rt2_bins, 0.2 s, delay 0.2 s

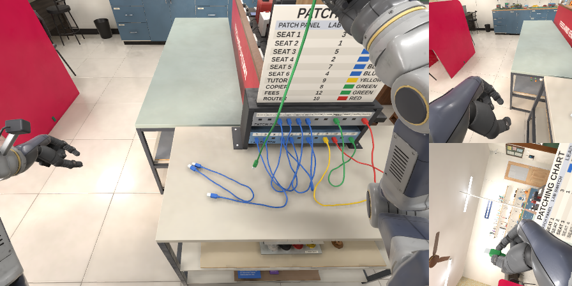R 489 -152 1473, 53 72 44, 82 -56 -8, 1, tips 17 36 125, 16 59 126, 6 45 63, -10 43 56, -22 42 51. L 457 370 1063, 28 -45 -85, -85 -53 0, 15, tips 15 -26 124, 15 -68 126, 6 -43 74, -10 -40 66, -21 -39 60. Base. Head 0 47. Camera 113 0 1492, 68 0 -73, 0 -100 0

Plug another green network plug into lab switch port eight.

0 119 108 128 126 126 117 255 128 128 128 128 128 128 128 128 128 128 128 128 128 128 128 128 128 128 128 128 128 214 128 128 128 128 128 128 128 128 128 128 128 128 128 128 128 128 128 128 128 128
